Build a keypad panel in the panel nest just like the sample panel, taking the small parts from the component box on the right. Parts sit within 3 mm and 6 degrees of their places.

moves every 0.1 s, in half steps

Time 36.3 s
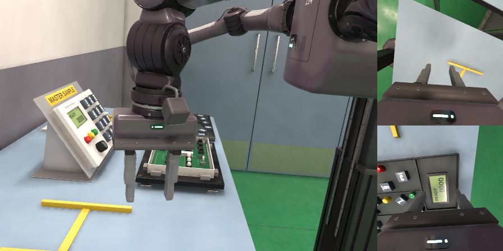C516 R482586604500600500500500600072e544486574 L487561356500600500404500473046e552471327

hold
hold
hold
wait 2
R503504497
R505514494
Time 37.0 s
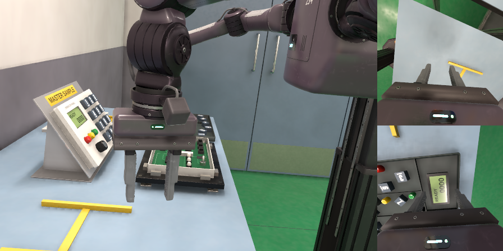C516 R482587603500600500500500600072e544486574 L487561356500600500404500473046e552471327

R505520494500498500500
R503522495
R503520497
R504514499
R502506499
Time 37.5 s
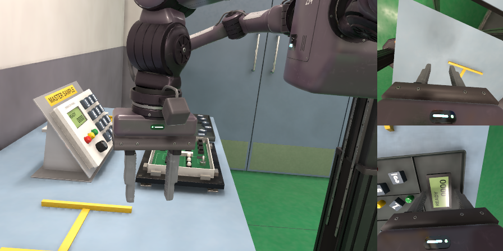C516 R483593603500600500499500600072e543489573 L487561356500600500404500473046e552471327

hold
hold
R504498499503500501460
R504498499503500501460
R504496499500500500460
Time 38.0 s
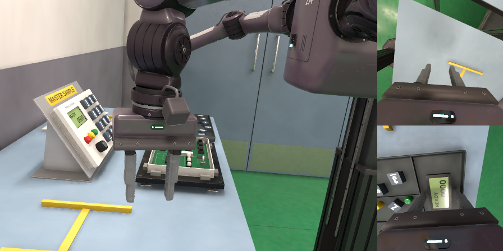C516 R483593603500600501499499600072e543489573 L487561356500600500404500473046e552471327

hold
R501498497500500500460
R501498497500500500460
R502498499500500500490
R502498499500500500490
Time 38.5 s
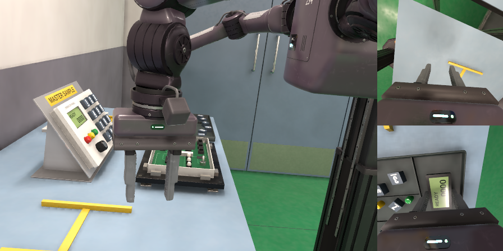C516 R483593603500600500499500600057e543489573 L487561356500600500404500473046e552471327

R502498499500500500490
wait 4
R504490499
R504478499
R501456497
R503440495
